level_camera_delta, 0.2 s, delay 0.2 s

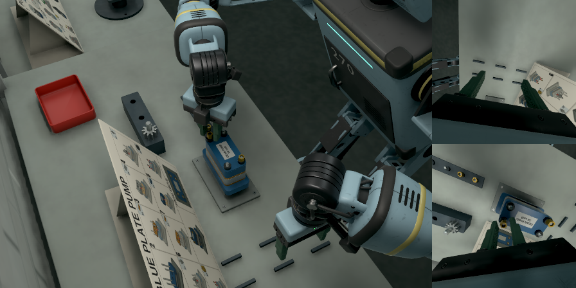R -23 842 687, 0 100 0, 88 0 -48, 25. L 152 795 378, 1 100 0, -89 0 -45, 78. Base. Camera 992, -1 79 61, 100 1 0

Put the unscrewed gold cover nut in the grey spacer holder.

R500500500500604500500 L500500500 B500500500
